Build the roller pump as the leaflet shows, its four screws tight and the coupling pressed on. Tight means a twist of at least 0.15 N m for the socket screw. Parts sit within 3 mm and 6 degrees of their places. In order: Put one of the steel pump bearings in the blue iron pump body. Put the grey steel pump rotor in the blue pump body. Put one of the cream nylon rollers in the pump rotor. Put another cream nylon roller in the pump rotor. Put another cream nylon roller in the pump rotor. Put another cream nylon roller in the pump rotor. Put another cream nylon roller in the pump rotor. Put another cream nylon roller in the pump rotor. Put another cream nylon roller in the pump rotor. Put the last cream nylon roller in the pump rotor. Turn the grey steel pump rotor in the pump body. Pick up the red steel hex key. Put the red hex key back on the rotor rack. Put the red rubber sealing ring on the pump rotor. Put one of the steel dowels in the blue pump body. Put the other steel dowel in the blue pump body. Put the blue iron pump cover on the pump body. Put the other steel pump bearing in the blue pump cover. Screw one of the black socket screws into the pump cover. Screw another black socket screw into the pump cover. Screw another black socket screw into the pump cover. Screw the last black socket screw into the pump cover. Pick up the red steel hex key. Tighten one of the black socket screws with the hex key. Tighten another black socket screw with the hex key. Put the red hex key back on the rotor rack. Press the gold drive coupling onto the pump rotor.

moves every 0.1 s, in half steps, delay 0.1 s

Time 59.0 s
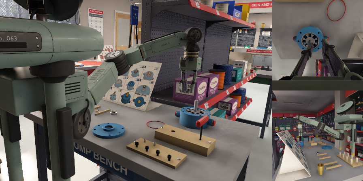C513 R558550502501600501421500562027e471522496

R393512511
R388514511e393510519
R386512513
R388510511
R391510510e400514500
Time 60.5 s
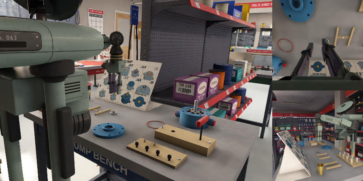C513 R472558511501600501421500562027e389528478

R390512512e432502426
R390510514e440504428
R392508512e448498427
R392508512e457496427
R392510512
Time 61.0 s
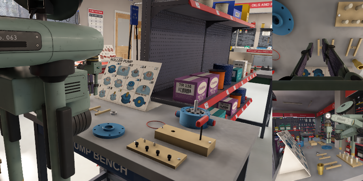C513 R443561514501600500422501562027e373529459

R400524513e469510443
R408540515499498502504e473504442
R430546513
R449546510
R467538507501500502497e488520484
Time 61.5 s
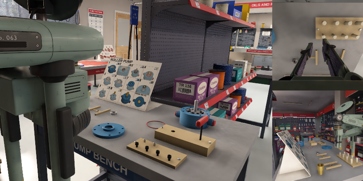C513 R419570517501600500421501561030e366535447

R480522503
R492508500
hold
hold
R500500500
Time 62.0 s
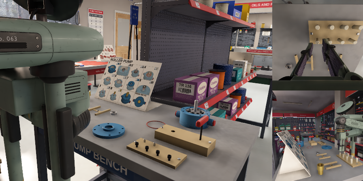C513 R416574518500600501421500561028e365536446

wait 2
R500508500500500500503
R501520498500500500496
R501530498
R500536500500500500493
R500532500
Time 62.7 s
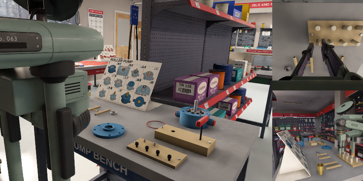C513 R416580518500600500421500561023e364539446

R500524500
hold
hold
R500500500
Re501494498
hold
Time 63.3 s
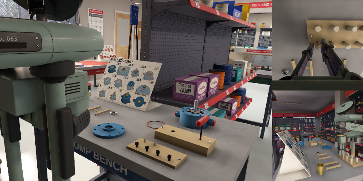C513 R416583518500600501421500561023e364540445

hold
R501500498500500500503
R502500499500500500503
R502500501500500500497
hold
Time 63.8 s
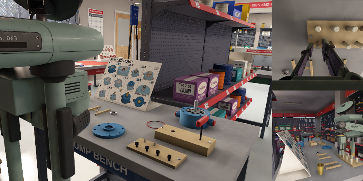C513 R416583517500600501421499561024e364540445

hold
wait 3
R501500498500500500479
hold
R500500500
hold
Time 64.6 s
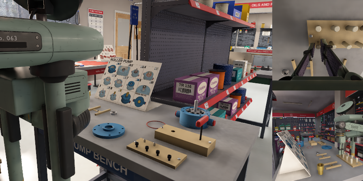C513 R416583517500600501421499561012e364540445

hold
hold
hold
hold
hold
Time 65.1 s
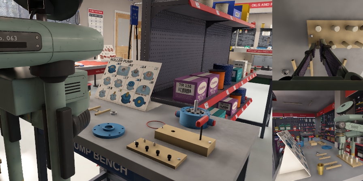C513 R416583517500600501421499561011e364540445

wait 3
R500490500
R501478498
R501458498
R504440499e512468503
R526430497
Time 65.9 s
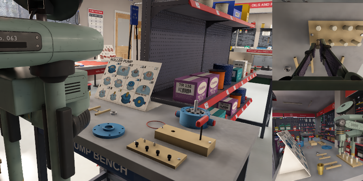C513 R416574517500600501421500561011e365536446

R552430492
R580454490e528458533
R600478487
R611490484
R613492483499500498500e538488561
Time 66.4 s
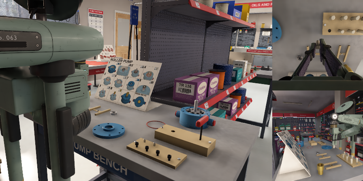C513 R438564514499600501421499561011e373526456

R609494484e541496566
R608494486e548500572
R609496484e555504576
R607498483e560502572
R607496481e567502570
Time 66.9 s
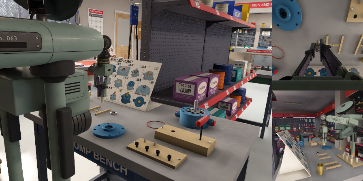C513 R467562510500600500421500561011e388525475

R607494481e574500567
R614494481
R615496483
R613496483e591470537
R607496483e591490539
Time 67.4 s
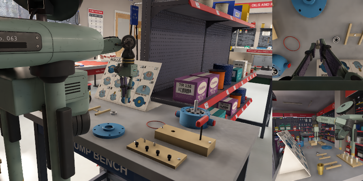C513 R497561505499600500421500561011e411521489

R607496483e597508545
R611496484
R611496484
R609494484e605502518
R609496484e610516517
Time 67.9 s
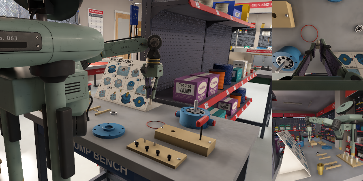C513 R526559500500600500421500561011e439521498

R613498485
R610498486
R609494484
R607496483e603496476
R600500485
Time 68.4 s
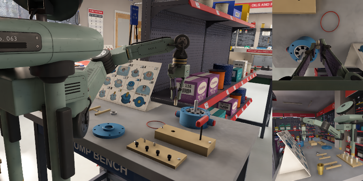C513 R556559495499600499421500561011e469522496

R580514490
R559530492
R536532498
R519522499
hold
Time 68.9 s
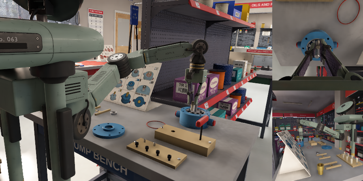C513 R570564493500600500421500561011e483526493

R502504501
hold
hold
R499502502
R499506502
R498508501
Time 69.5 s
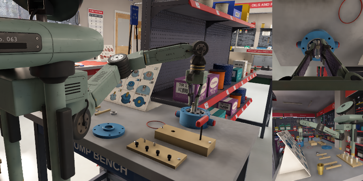C513 R570565493500600500421500561011e483527493

R498508501
hold
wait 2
R502500501
R504502501
R504504501e501494498
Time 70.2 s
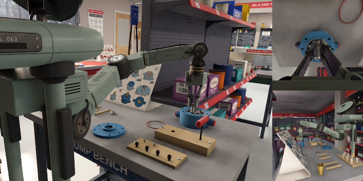C513 R570566494500600500421500561011e483527493

R502506501
R500506500
hold
R500502500
hold
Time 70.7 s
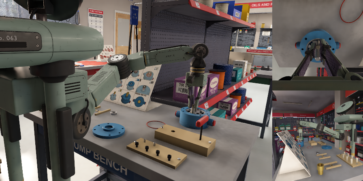C513 R570567494500600500421500561011e482527493

hold
R500508500
R500514500
R500520500
R498522499
R498522499
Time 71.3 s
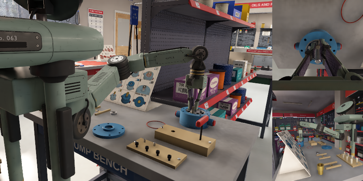C513 R570571494500600500421500561011e482529494

R499518502
hold
hold
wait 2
R500500500502500501515
R500500500500500500509
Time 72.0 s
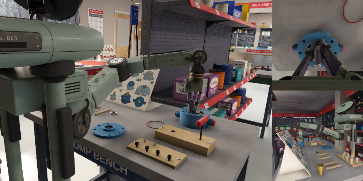C513 R570574494501600500421500561011e482530495

hold
hold
hold
hold
R500492500
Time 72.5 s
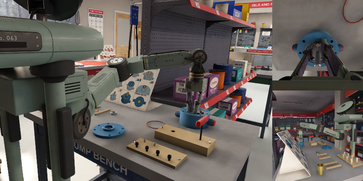C513 R570574494501600500421500561020e482530495

R500478500
R501456498
R498438499502500501504e505468483
R487422500
R473416500
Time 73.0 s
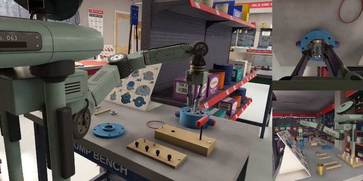C513 R569561494500600501421500561024e482524492

R441444504e448470506
R408476509
R388500511e390492528
R390510512
R391512508498500501503
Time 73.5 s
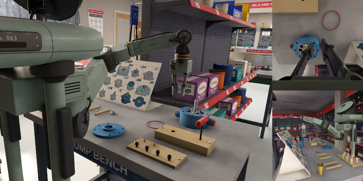C513 R547554496501600502421500561024e460520497

R390514507498500501503e390508514
R391514508498500501497
R393514509
R390514507e396518493
R386512506
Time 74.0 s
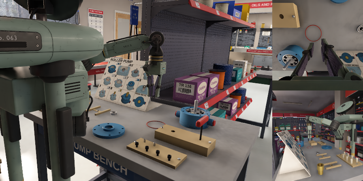C513 R518557498501600501421501561023e431523498

R385512508
R386512511e398528477
R388512511e399522467
R391510508499500502504e399502448
R391512508e403506441
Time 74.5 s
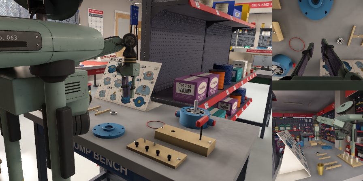C513 R488560500501600501421500561026e403529490

R388512511e404506430
R390512512499500502497e413506427
R388510511e418500418
R389510509e425502414
R393510511e437504417
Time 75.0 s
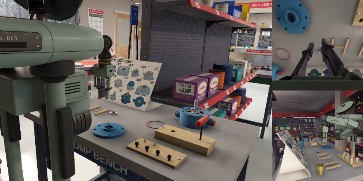C513 R459563503501600501421500561024e380530469

R393512511e443500410
R393512509e452498413
R393512509e458508421
R395510509e468500422
R393508511e474504426
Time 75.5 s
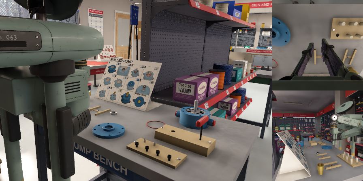C513 R430566506501600501421500561024e367532446

R398510508
R404528508e475554466
R421546508e473592492
R455560506e481602509
R484566504
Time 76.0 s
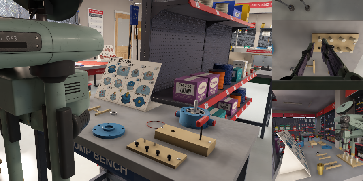C513 R408574508501600501421500561024e360548438

R498552501e494550505
R500530500
R502514499e500520506
hold
hold
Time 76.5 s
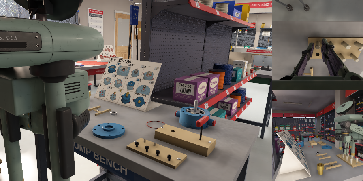C513 R408582507500600501421500561024e360557439

hold
R500500500500500500476
hold
hold
hold
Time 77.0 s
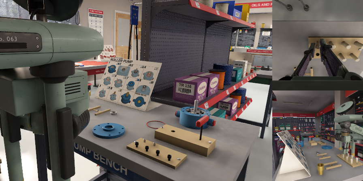C513 R408582507500600501421500561013e360557439

hold
hold
hold
hold
hold
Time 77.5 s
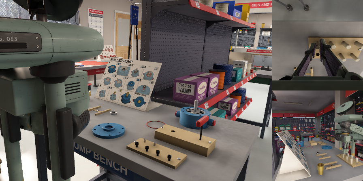C513 R408582507500600501421500561012e360557439

hold
R499492502e501484498
R499480502e501470496
R500460500
R502442499e507448498
R520426497e516414496
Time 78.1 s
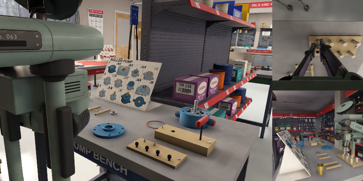C513 R408574508500600501421500561012e360549439

R543424496e524398497
R574446495e532396503
R600476494
R608494494
R610496494e529488571
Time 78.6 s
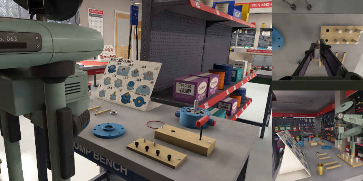C513 R428563506499600501421499561012e368528444

R608494494
R608494494e540490578
R607496496e547496582
R609498496e554502586
R612498495e564504589
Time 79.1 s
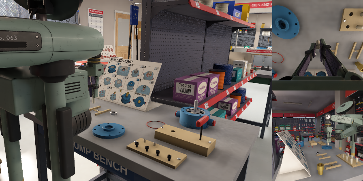C513 R457562505500600501421499561012e380525465

R610498493
R614498496e578498581
R611498497e586502577
R609498498
R607494496
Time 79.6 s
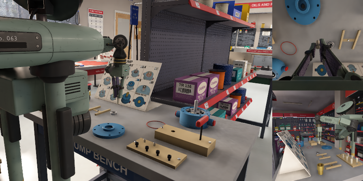C513 R487561504499600500421499561012e402523486

R604492493
R605492491e593490539
R607494491e600506542
R609496492
R607496496
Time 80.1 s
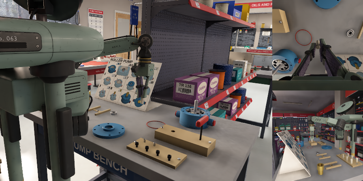C513 R516559501499600500421499561012e429521496

R611494497
R611496497e605490503
R609496498
R609496498
R605498497e602500486
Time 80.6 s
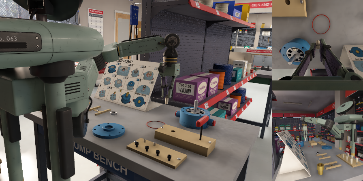C513 R545558500499600500421499561012e459520497

R605494497
R602494494
R572516496
R544534500e535516494
R520536504
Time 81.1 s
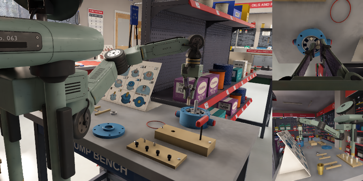C513 R567560499499600501421499561012e480522492

R506526502
R498518499
R498510501
R499506502
R500504500
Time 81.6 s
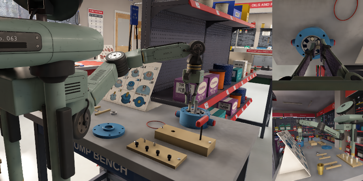C513 R568565499500600501421500561012e480524493

R498504499
R498504499
hold
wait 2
R499502502
hold
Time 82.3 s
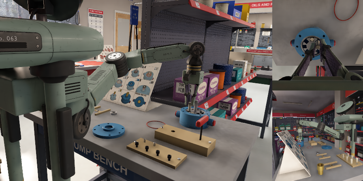C513 R567566499500600501421500561012e480525493

R499506502
R499506502
R498506501
R498508501
R499506502500500500500
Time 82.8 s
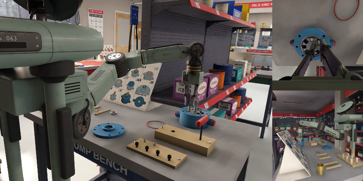C513 R567567499500600501421500561012e479525494

R499502502
hold
hold
R499508502
R501516502
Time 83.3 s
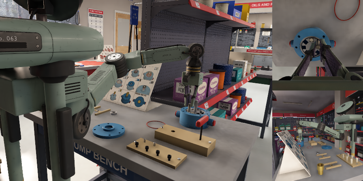C513 R567568499500600500421500561012e479526494

R501522502e497504503
R500522500
R500520500
R500518500
R500510500
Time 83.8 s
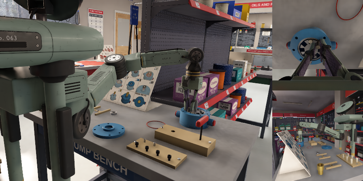C513 R567573499500600500421500561011e478528495

R500504500
hold
hold
R500500500500500500514
R500500500500500500508
hold
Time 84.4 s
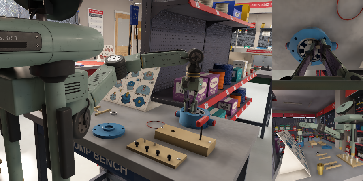C513 R567574499500600501421500561018e478528496

hold
hold
hold
R500490500
R498478499
R498458499500500500504
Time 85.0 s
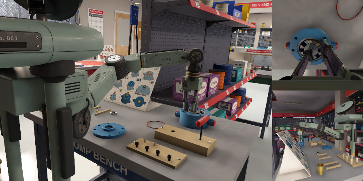C513 R567572499500600500421500561020e478527495

R498440499e505472483
R489422501
R474416503
R441440510e449468502
R409474513
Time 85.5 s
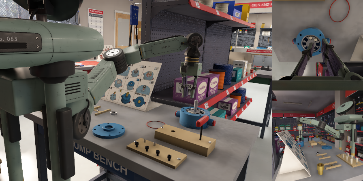C513 R561554500501600501421500561024e475519492

R393500517
R391510516498500501503e390498520
R391514518498500501503
R390512520499500502503
R394512519499500502496e398510500
